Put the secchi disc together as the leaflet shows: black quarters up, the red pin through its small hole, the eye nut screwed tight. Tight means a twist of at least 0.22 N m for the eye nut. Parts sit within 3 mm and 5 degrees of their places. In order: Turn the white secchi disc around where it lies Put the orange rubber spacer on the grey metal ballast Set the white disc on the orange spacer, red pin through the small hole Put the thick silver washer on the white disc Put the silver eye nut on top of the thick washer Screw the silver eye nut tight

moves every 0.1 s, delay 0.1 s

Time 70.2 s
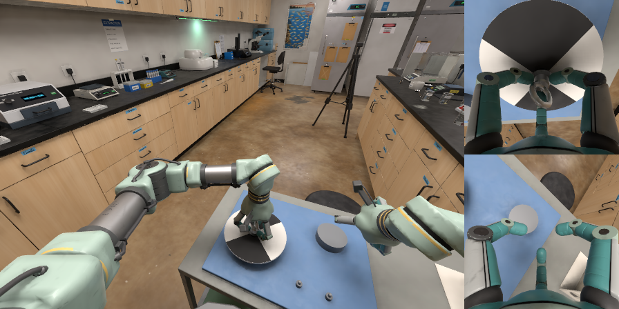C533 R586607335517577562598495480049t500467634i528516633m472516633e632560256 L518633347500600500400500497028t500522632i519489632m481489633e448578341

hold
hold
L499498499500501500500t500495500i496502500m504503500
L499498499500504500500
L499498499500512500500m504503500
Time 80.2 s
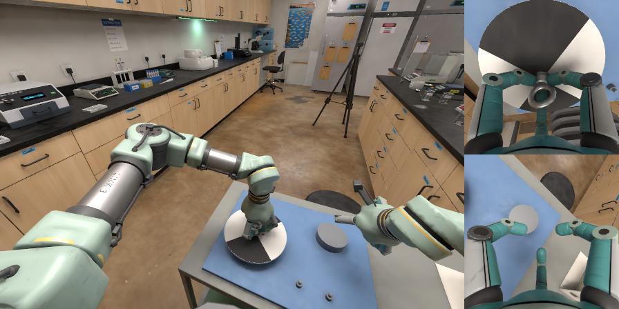C533 R586607335517577562598495480049t500467634i528516633m472516633e632559256 L518633347500600500596500471019t500517632i515491632m485492632e452552344

L499498499500567500500t500488492i484512487m518509486
L499498499500567500500t500490493i487510490m515507489
L499498499500564500500t500491494i488510491m514507490
L499498499500559500500
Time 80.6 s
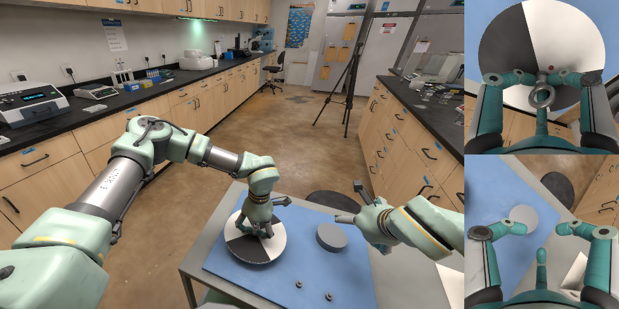C533 R586607335517577562598495480049t500467634i528516633m472516633e632559256 L518633347500600500548500412019t500517632i515491632m485492632e453548343

L499497499500552500500
L499497499500545500500t500489493i487510489m517507488
L499497499500538500500t500488491i486512487m519507485
L499498499500532500500t500486490i484513485m522507483
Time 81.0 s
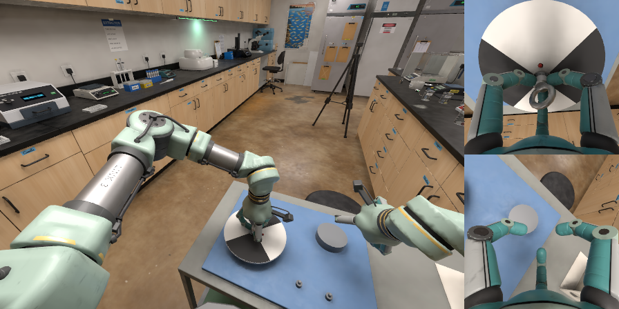C533 R586607335517577562598495480049t500467634i528516633m472516633e632559256 L518633346500600500491500400019t500517632i513490632m483494633e454545343

L500498500500527500500i485514486
L500497499500523500500m522505484
L500497499500520500500i486516486m523504484
L500497499500518500500
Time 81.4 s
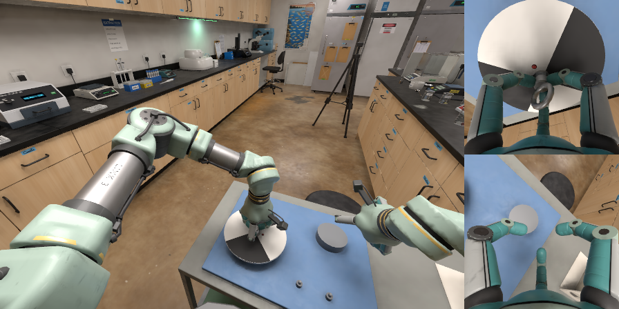C533 R586607335517577562598495480049t500467634i528516633m472516633e632559256 L518633347500600500459500409019t500517632i513489632m482496632e454544343

L500497499500515500500i486517486m524502484
hold
Li487518486m525500484
hold
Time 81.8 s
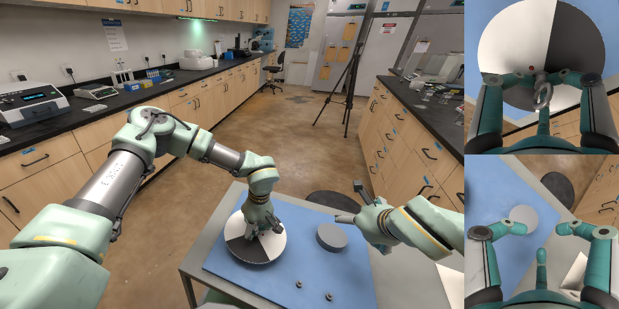C533 R586607335517577562598495480049t500467634i528516633m472516633e632559256 L518633347500600500448500415019t500517632i513488632m482497632e455544343

hold
L500497499500505500500i487519485m525499483
L500497499500509500500
L500497499500509500500i487520485m525498483
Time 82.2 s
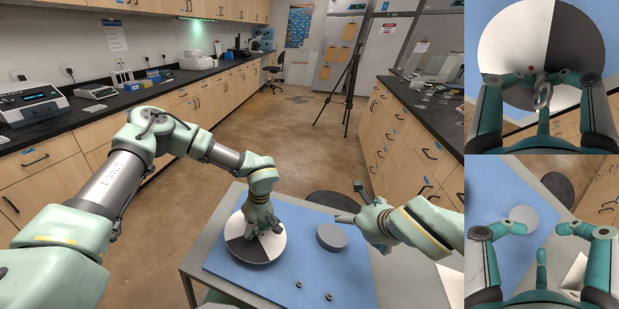C533 R586607335517577562598495480049t500467634i528516633m472516633e632559256 L518633347500600500446500416019t500517632i513489632m483497632e455544343

hold
Li488521485m526497484
hold
hold
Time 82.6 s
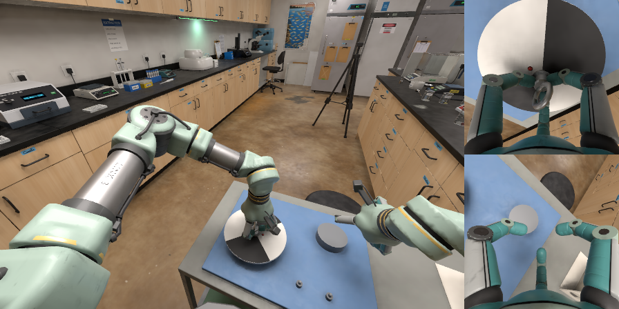C533 R586607335517577562598495480049t500467634i528516633m472516633e632559256 L518633347500600500441500419019t500517632i514489632m483497632e455543343

Lt500493495i491510493m513502492
L501496498t500500499i498500500m499501500
Lt500501500i500498500m495504501
L500495498t500502499i502497500m495502500
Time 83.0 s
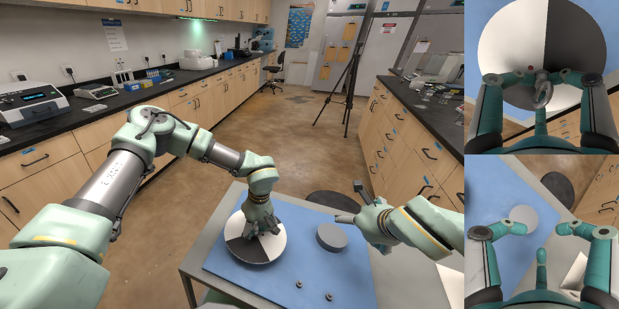C533 R586607335517577562598495480049t500467634i528516633m472516633e632559256 L518633347500600500441500420020t500520633i513489633m485492632e455543343

Lt500502499i504498499m496501499
L499497499t500506499i507497500m492498499
L499498499t500514502i514494504m485490503
L499498499t500515508i520491514m481486514
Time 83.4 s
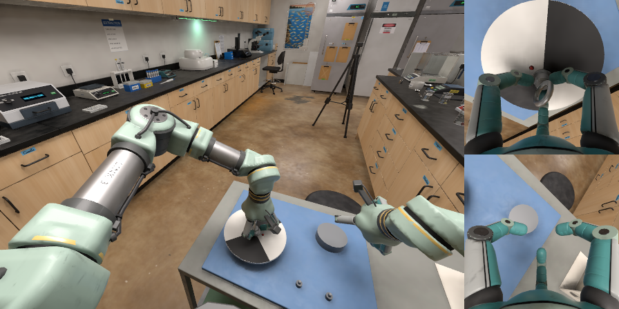C533 R586607335517577562598495480049t500467634i528516633m472516633e632559256 L519632347500600500440500420031t500525633i518486632m478492632e455543343

L499497499t500524514i519491512m484487512
Li515493508m489491508
L498494499i510495503m493494503
L498491499t500504501i508497502m496496502
